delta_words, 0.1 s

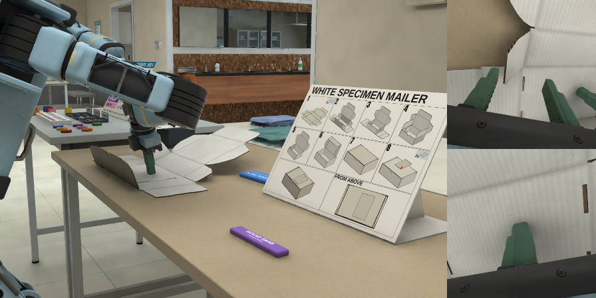R -208 314 1443, 9 96 26, 51 18 -84, 0. L -248 241 1634, 30 94 -15, 33 -26 -91, 60. Base. Camera 331, 0 17 98, 100 0 0

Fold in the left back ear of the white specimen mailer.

R down 10 near 1 tipaway 0 L right 6 up 1 away 8 tipnear 6 cw 4 tipleft 5
